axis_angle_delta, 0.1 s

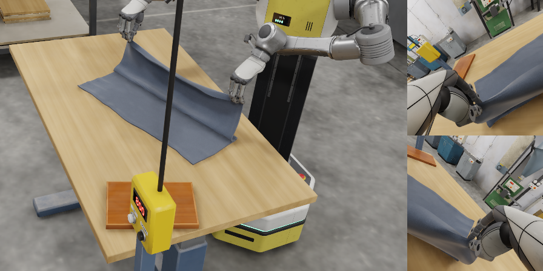R 268 -585 153, 8 -3 -100, 92 -39 9, 0, tips 19 50 131, 26 63 136, 6 59 135, -11 54 131. L 483 -98 154, 1 0 -100, -92 39 -1, 0, tips 18 -48 132, 25 -62 137, 6 -59 135, -11 -53 131. Camera 2057 149 1143, -79 -17 -59, -30 95 13

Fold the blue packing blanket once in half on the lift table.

right position: 3.3 -1.5 -0.2; rotation: 0.00 0.98 0.17 0.1; thumb: 0.4 3.4 -2.1; index: -0.5 -2.7 -1.3; middle: -0.1 -1.4 -0.7
left position: 3.4 -1.5 -0.3; rotation: 0.14 0.97 -0.19 0.1; thumb: 0.5 -3.6 -2.2; index: -0.5 2.9 -1.4; middle: -0.1 1.3 -0.6; ring: 0.0 0.0 0.0
